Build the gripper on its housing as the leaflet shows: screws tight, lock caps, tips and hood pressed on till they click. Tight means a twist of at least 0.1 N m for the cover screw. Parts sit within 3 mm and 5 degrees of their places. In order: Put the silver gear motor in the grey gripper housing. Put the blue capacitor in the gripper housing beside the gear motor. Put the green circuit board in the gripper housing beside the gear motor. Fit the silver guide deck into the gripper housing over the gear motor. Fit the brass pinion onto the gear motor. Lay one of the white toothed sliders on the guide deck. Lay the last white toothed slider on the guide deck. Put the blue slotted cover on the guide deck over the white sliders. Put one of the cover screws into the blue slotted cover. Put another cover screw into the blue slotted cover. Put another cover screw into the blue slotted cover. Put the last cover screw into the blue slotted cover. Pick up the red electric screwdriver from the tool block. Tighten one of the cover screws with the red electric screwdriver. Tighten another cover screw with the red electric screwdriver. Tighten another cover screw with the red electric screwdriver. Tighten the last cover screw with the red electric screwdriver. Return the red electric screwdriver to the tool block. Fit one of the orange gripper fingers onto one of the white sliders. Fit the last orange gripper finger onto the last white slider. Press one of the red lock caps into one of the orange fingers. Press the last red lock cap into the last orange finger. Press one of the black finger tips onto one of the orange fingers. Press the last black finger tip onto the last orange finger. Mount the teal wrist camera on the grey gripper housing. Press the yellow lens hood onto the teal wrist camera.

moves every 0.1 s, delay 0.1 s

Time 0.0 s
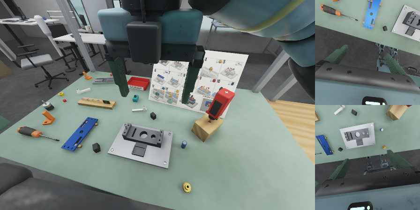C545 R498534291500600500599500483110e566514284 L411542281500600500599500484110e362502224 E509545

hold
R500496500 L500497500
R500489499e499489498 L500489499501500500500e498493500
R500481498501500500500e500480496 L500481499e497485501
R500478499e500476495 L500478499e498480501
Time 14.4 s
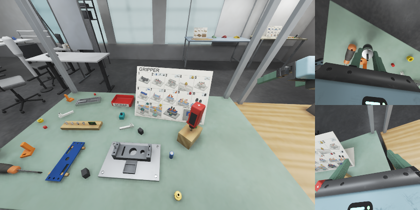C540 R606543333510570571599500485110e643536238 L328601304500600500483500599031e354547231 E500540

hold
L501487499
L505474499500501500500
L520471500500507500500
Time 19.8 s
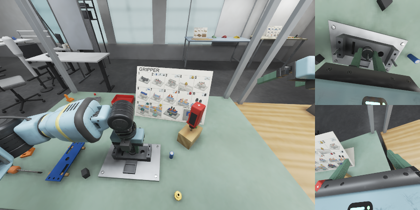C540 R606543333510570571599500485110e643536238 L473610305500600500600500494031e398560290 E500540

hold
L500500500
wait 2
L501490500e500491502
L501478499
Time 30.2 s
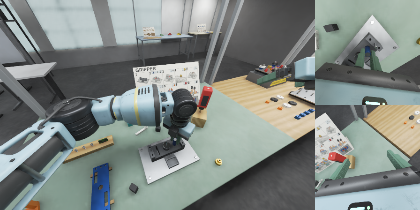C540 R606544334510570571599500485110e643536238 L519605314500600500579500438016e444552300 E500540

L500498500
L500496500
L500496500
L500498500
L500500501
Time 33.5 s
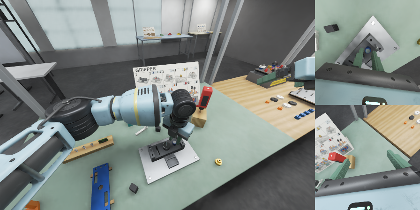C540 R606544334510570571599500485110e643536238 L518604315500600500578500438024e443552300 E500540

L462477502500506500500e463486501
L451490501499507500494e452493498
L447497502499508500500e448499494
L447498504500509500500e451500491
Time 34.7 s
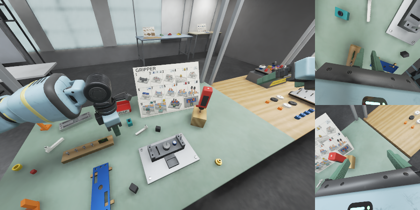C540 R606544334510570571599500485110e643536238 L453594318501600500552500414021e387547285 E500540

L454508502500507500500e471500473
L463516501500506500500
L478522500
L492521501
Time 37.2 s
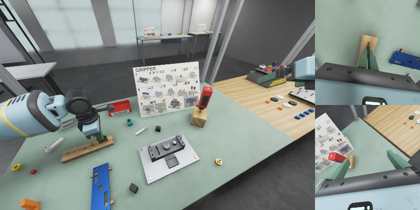C540 R606544334510570571599500485110e643536238 L434606320500600500542500409005e374552272 E500540

L500487499
hold
hold
hold
L502489501500502500500
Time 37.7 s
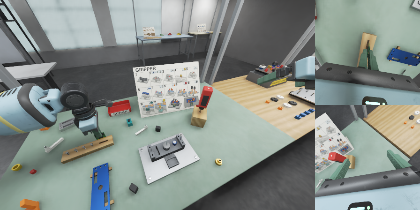C540 R606543333510570571599500485110e643536238 L434601319500600500542500409005e373549272 E500540

L508479500500506500500
L522482497500516500500
L536489493500526500500
L544493491500531500500
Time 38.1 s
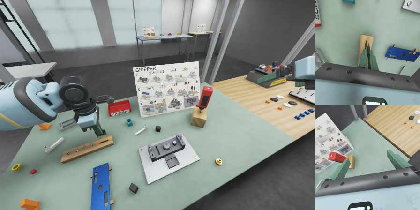C540 R606543333510570571599500485110e643536238 L439595319500600500531500405005e376547275 E500540

L547494491500532500500
L547493491500532500500e530495524
L545492491500532500500e531493522
L544493491500532500500e533495521
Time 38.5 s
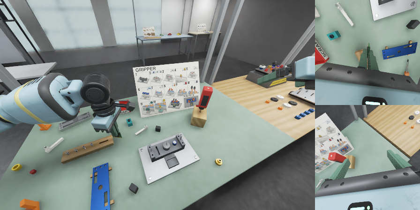C540 R606543334510570571599500485110e643536238 L459592315500600500483500401005e388546285 E500540

L544494491500532500500e536497520
L545493492500532499500e537497518
L545493492500532499500e538496516
L545497492500532499500e540497514
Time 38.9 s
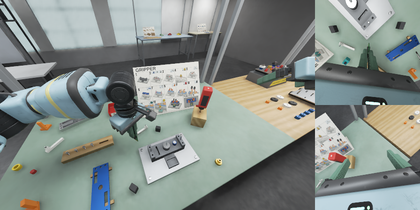C540 R606544334510570571599500485110e643536238 L478589311500600500438500421005e404544294 E500540

L545502492501531499500
L536517493501524499500
L524531495500516500500
L511532498500508500500
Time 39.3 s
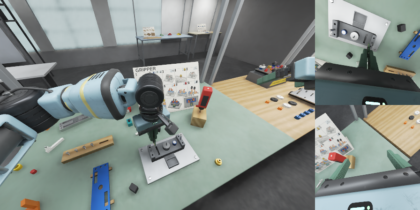C540 R606544334510570571599500485110e643536238 L497591308500600500410500456005e420545299 E500540

L503525499
L500514499
hold
hold
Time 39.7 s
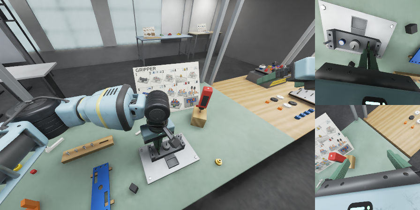C540 R606544334510570571599500485110e643536238 L500602307500600500407500462005e423551300 E500540

hold
L500501500
L500502500
L501504500
L501506500
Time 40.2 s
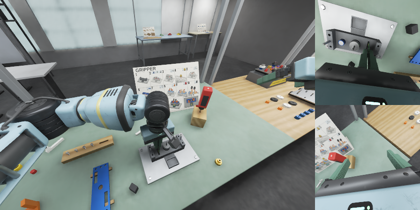C540 R606544334510570571599500485110e643536238 L500603307500600500407500462005e423551300 E500540

L500506499
L499505499
L500503500
hold
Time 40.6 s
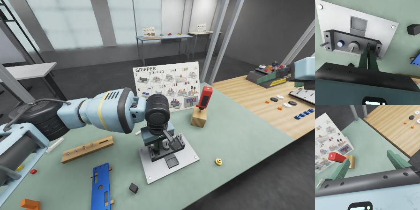C540 R606544334510570571599500485110e643536238 L500605307500600500407500462005e423553299 E500540

L500500500
hold
L500501500
L501505500
L501510500
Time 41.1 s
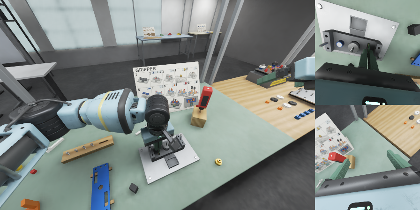C540 R606544334510570571599500485110e643536238 L500606307500600500407500462005e423553299 E500540

L500512499
L500511499
L500507499
L501502500500500500514
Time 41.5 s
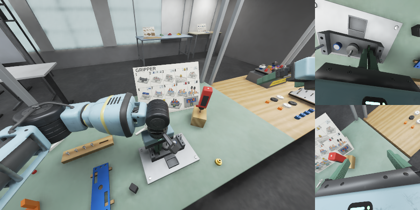C540 R606544334510570571599500485110e643536238 L500610307500600501407500462005e423556299 E500540

L501500500500500500508
hold
hold
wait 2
L499487500
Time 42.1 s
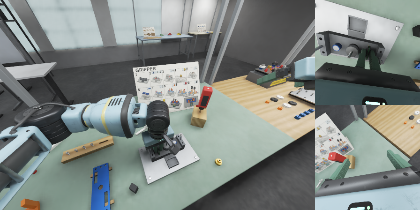C540 R606544334510570571599500485110e643536238 L500611307500600501407500462013e423556299 E500540

L499473500e498483502
L498461502500499500500e498476502
L493456504500496500540e493475500
L476466510500489500540
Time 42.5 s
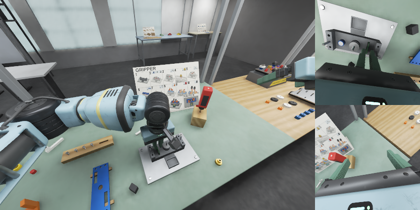C540 R606544334510570571599500485110e643536238 L500600307500600501408501462013e423550300 E500540

L459484515499482500540
L451498519499479500540
L450505519500479500530
L450506520500478500500
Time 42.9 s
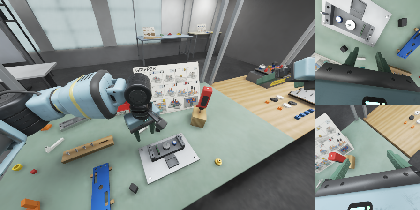C540 R606544334510570571599500485110e643536238 L485591313501600500419501441058e410546297 E500540

L450505519500478501500e465500483
L451506520500479501500e467499482
L452506520500479500500e471501482
L452506519500478500500e474502482
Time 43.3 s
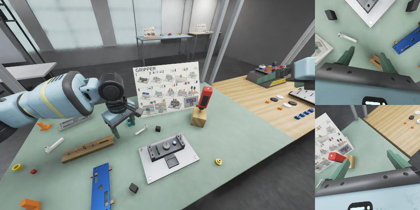C540 R606544334510570571599500485110e643536238 L463594322500600501443501418074e393547289 E500540

L452506519500478500500e476502482
L451507519500479500500e479502483
L450506519500479501500
L450505520500478501500
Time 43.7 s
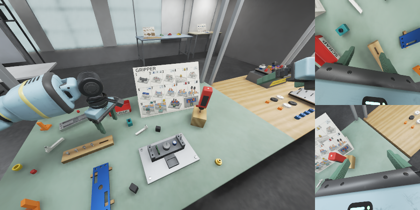C540 R606544334510570571599500485110e643536238 L441597330500600500473500404074e382548281 E500540

L451505520500478500500
L452506519500479500500
L450506518500479500500
L450507518500479500500e494499494
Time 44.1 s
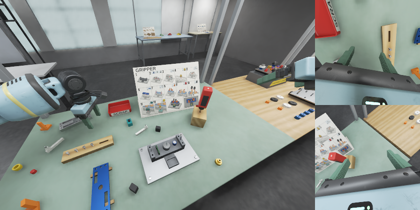C540 R606544334510570571599500485110e643536238 L419599339500600500506500400074e376549275 E500540

L450507519500478500500e497498497
L451507519501478501500
L452509519501479501500
L453509520500479500500
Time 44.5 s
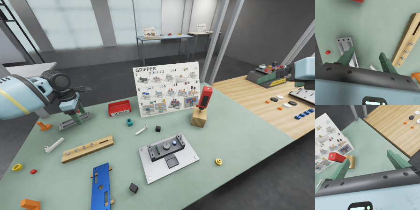C540 R606544334510570571599500485110e643536238 L397602347500600500538500408074e375549273 E500540

L457509519500480500500
L472514512500487501500
L486518506500494501500
L496512503
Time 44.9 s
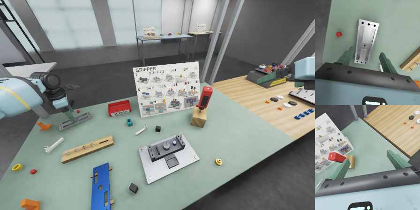C540 R606544334510570571599500485110e643536238 L380607354501600499562499421074e379551277 E500540

L500503501
hold
hold
L500510502
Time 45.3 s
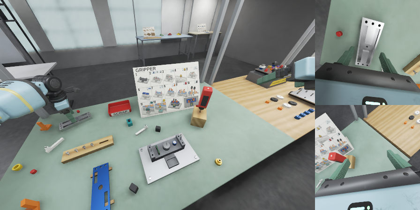C540 R606544334510570571599500485110e643536238 L378610355500600499563499422074e379552278 E500540

L500519503
L500522502
L499519501
L500512500
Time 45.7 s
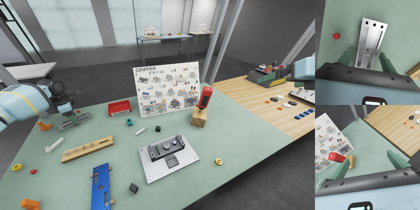C540 R606544334510570571599500485110e643536238 L378616355500600499563499422074e381555279 E500540

L500504500
hold
hold
L500500500501500500460
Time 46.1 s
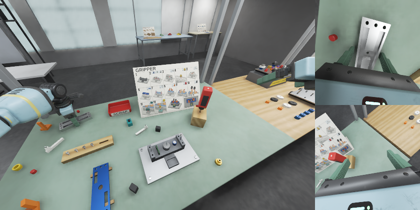C540 R606544334510570571599500485110e643536238 L378620356500600499563499422074e382557279 E500540

L500500500501499500460e497496498
L500500500500499500460
L500499500500500500460
L500498500500500500490
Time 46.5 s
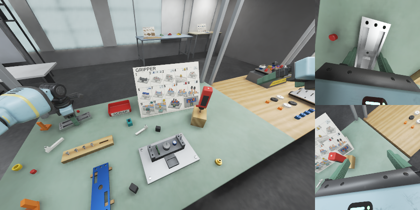C540 R606544334510570571599500485110e643536238 L378620355500600500564500423058e381555279 E500540

L500489500500500500490
L500478501500500500490
L500469501
L500464501
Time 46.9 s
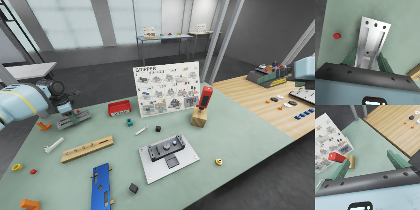C540 R606544334510570571599500485110e643536238 L378614356500600500563500423058e380554278 E500540

L499469500
L500478499
L500489500
hold
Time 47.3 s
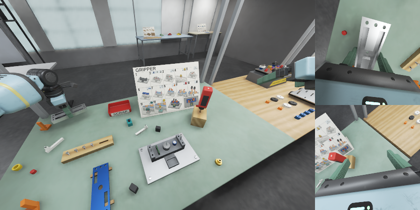C540 R606544334510570571599500485110e643536238 L378602356500600500563500423058e380549278 E500540

L501499500
hold
hold
B498496500
B494491500
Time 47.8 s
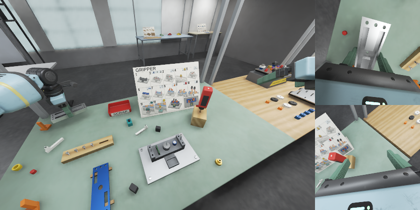C540 R606544334510570571599500485110e643536238 L378602356500600500563500423058e380548278 E500540

B489484500
B485478500
B481473500
B479470500
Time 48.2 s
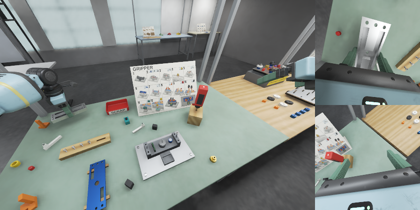C540 R606544333511570571599500485110e643536238 L378602356500600500563500423058e380548278 E500540

B478467500
B477466501
B477466501
B478467500
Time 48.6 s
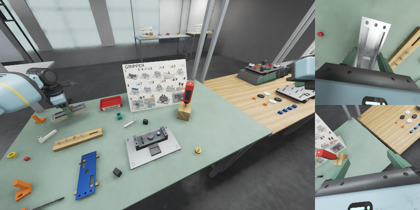C540 R606544334510570571599500485110e643536238 L378602356500600500563500423058e380548278 E500540

B480470500
B482475500
B485480500
B489485500
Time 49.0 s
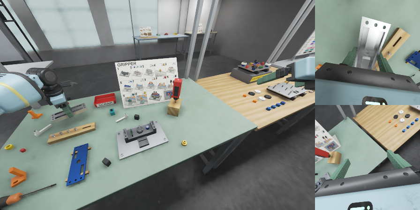C540 R606544334510570571599500485110e642536239 L378602356500600500563500423058e379548278 E500540

B494491500
L499500501
hold
hold
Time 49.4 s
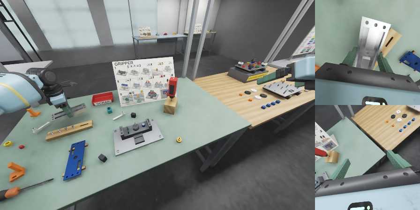C540 R606544334510570571599500485110e642536239 L378602356500600500564500423058e379548279 E500540

hold
hold
hold
hold
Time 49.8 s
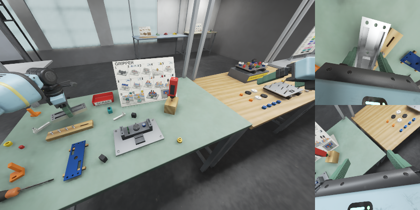C540 R606544334510570571599500485110e643536238 L378602356500600500563500423058e380548278 E500540

hold
hold
L512497498500501500500
L525496495500502500500
L536495492500503500500
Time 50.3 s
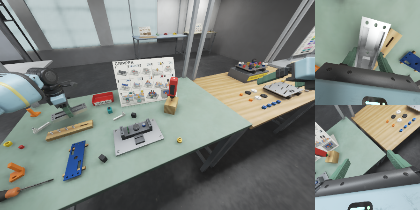C540 R606544334510570571599500485110e643536238 L380602355500600500563500422058e379548278 E500540

L544494491500504500500
L549493490500505500500
L550493490500505500500e503497503
L550493490500504500500e506497506
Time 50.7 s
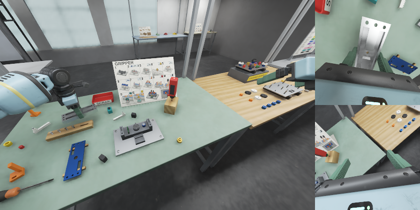C540 R606544334510570571599500485110e643536238 L398600352500600501558501419058e378549277 E500540

L549493490500504500500e509498509
L549494490500505499500e510499509
L549493490500505499500e513497512
L549493491500505500500
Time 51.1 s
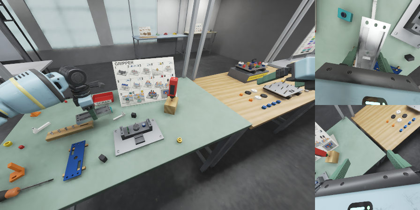C540 R606544334510570571599500485110e643536238 L420597347500600501553501415058e381548280 E500540

L548494491500505500500
L548493491500504500500
L548494490500504500500
L548493490500505500500
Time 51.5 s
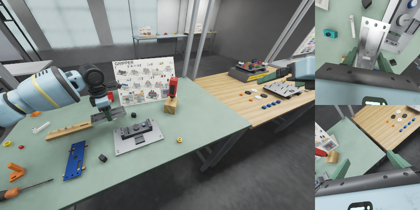C540 R606543333510570571599500485110e643536238 L441595343499600501547501412058e389548286 E500540

L549493490500505500500e526496515
L548494490501505500500e527495514
L544498490501504500500e526498512
L529506493500503499500e518503508
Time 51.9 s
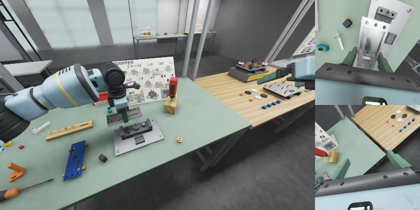C540 R606544334510570571599500485110e643536238 L463592339499600502540502408058e401547293 E500540

L515514497e509507504
L504511499
hold
hold
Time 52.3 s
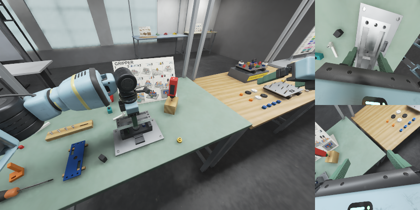C540 R606543333510570571599500485110e643536238 L471596336500600502538501407058e406548295 E500540

hold
L501500500499500500500
L502501501
L502503500499500500500
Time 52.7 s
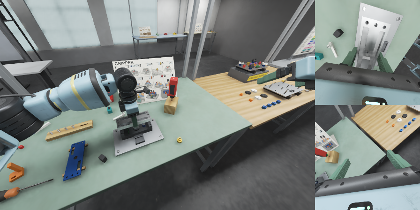C540 R606543333510570571599500485110e643536238 L471596336500600501538501407058e406549295 E500540

L500504500
L500504500
L500504500
L500505500
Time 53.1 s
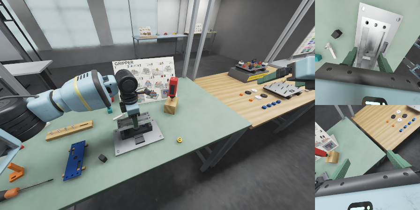C540 R606543333510570571599500485110e643536238 L472598337500600500538500407058e407550295 E500540

L500505500
hold
hold
L500502501
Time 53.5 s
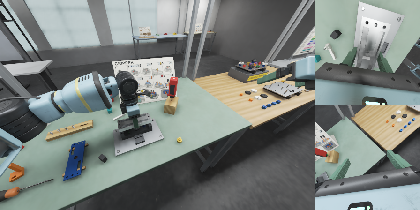C540 R606543333510570571599500485110e643536239 L472600337500600500537500407058e407550295 E500540

hold
L500500501
L500504501
L501509501
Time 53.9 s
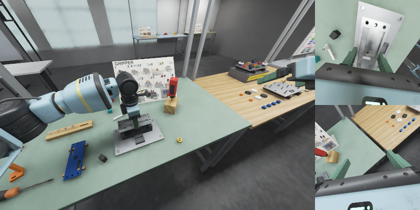C540 R606543333510570571599500485110e643536238 L472601337500600500537500407058e407551295 E500540

L501512501
L500511501
L500506501
L500502500500500500514
